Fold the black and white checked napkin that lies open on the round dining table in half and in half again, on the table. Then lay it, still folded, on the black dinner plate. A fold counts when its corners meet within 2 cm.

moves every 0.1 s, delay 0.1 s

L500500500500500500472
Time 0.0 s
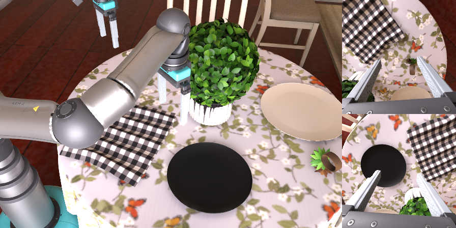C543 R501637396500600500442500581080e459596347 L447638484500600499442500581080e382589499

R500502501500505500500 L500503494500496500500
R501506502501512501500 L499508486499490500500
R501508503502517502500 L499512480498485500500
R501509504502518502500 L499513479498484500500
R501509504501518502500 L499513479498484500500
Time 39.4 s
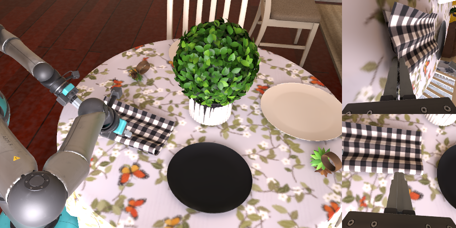C543 R467679414523585547590500456000e444615321 L430699452570562466556422473002e334646510

L499487502503500505500
L498474504505500511500
L497470505506500514500
L496470505506500514500
R500500500 L495469506507500514500
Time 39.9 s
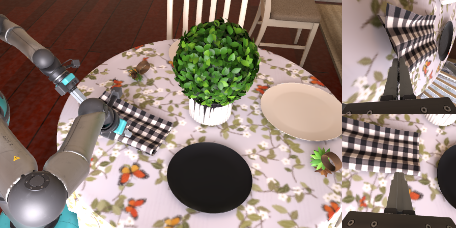C543 R467679414523585547590500456000e444615321 L429687454558576472569435467002e342637514

L495469506507500514500e528472506
L495469507507500515500
L495471508506500514500
L497482505503500508500
L499494501501500503500
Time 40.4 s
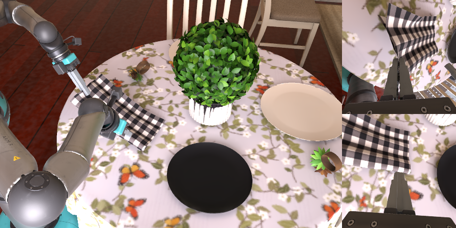C543 R467679414523585547590500456000e444614321 L427673457539590481581456461002e354624516

L500499500
L500500500
hold
hold
R504504505503495499500
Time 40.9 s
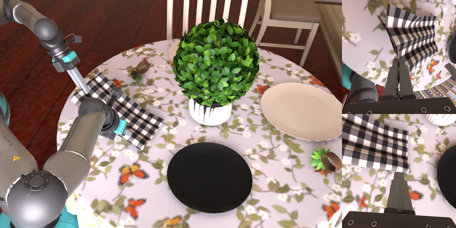C543 R467679414523585547590500456000e444615321 L427672457539590481581457461002e355624516

R508509511506489499500
R510512514508486499500
R510512514509485498500
R510511514509485498500
R510511513509485498500
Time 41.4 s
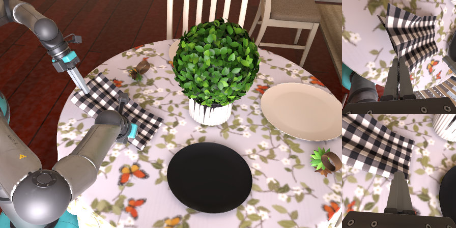C543 R472685421512577563598502479000e446616323 L427673457539590481581456461002e355624516

R510511513509485498500
R510512512509486498500
R509515511508488498500
R507519509506490498500
R503523506504494499500 L500499500
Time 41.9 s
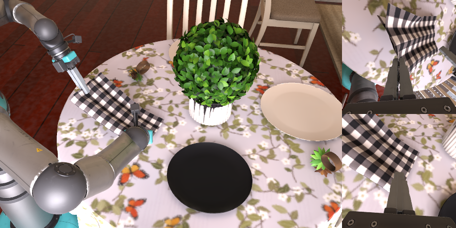C543 R477692427498567574600500502000e452620330 L427673457539590481581457461002e355624516

R501524503 L501499500
R500522501 L504499497501500501500
R500518500 L509498493501500502500
R500510500 L519497488502500504500
R500504500 L529496483503500506500
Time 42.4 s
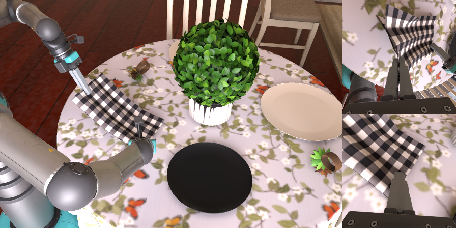C543 R477702428497566575600500504000e453625333 L431672454536592482582460460002e362623514

Re501498501 L537497478504500508500
L541500477504500508500
L543505479504500508500
L543510480504500508500
L540518482504500506500
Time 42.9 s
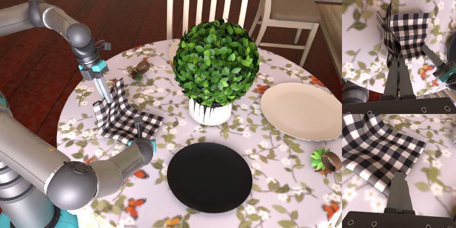C543 R477702428497566575600500504000e454624333 L452673443521597489587476458002e391621497

L538525483503500505500
L534533485502500503500
L530537487501499502500
L519527493501500500500
L508512498
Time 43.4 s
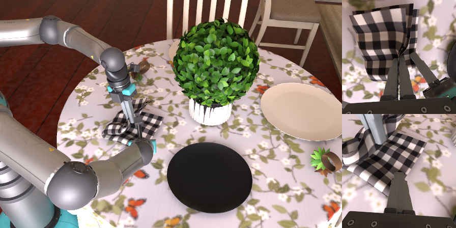C543 R477702428497566575600500504000e454624333 L468688435514599493589484457002e404626478

L501503501500500499500
hold
hold
hold
R503495497 L504502499
R507487495 L507504497
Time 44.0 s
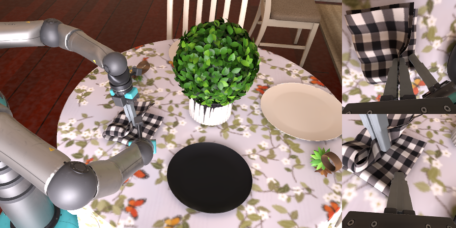C543 R477702428497566575600500504000e453624333 L468689435515599493589483457002e404627478

R512481493500499500500 L508505496
R513481490 L507506496
R511478486 L508508497
R505475484 L508510496
R492472485 L508513496
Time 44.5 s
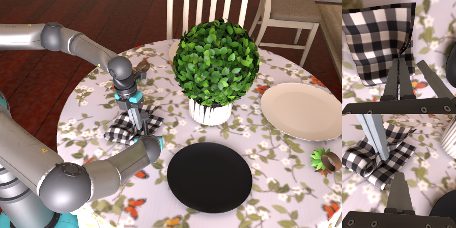C543 R483692422496566575600500505000e450620328 L472692433515599493589483457002e406628472

R480471487 L507515497
R470475491 L507515497
R467481496500500500500 L507513497
R478489499 L505508498
R492496500 L502503500
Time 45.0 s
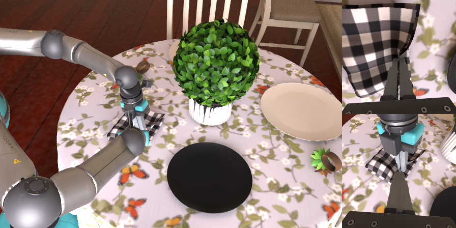C543 R470679417497566575600500505000e441616317 L476700431515599492589484457002e408631466

hold
hold
R494513513 L498500501
R489525526 L496500501
R490532526
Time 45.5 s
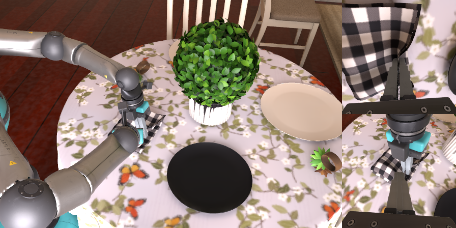C543 R468682421496566575600500505000e445617321 L476700431515599493589483457002e407631467

R494533515 L499500501
R497533506e512508515
R499530502
R501523500
R500518499
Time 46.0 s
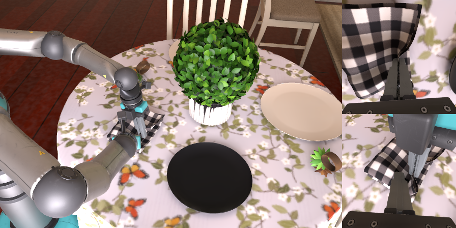C543 R466699427496566575600500505000e451622329 L475700432515599492589483457002e407632468

R501509500
hold
hold
hold
L501497500500500500540
L503492499500500500540
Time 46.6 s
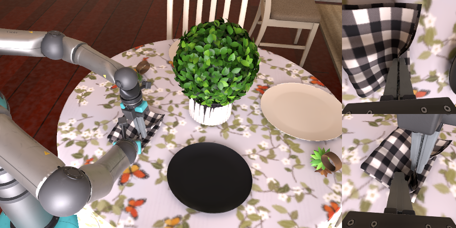C543 R466702427496566575600500505000e451623330 L475699431515599493589483457005e407631468

L506484500500500500540
L508478502500500500540
L508470507500500500540
L507465511500501500540
L503468515501504500539
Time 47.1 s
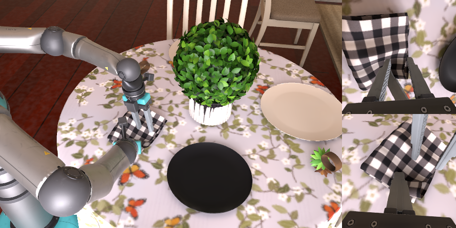C543 R466702427496566575600500505000e451623330 L479688433515599493589483457045e409624468

L499475515501508499500
L496486512502512499500
L494494508503515498500
L493499504503517498500
L493500504503518498500
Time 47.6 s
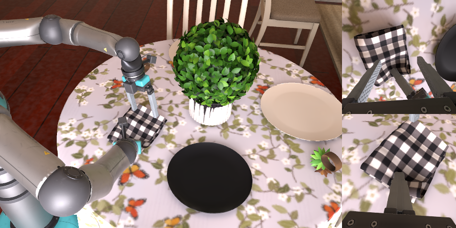C543 R466702427496566575600500505000e451623330 L477679439517598493576483437080e406620475

L494500504503518498500
L494500505503518498500
L493500505503518498500
L493501504503518498500
L493500504503518498500
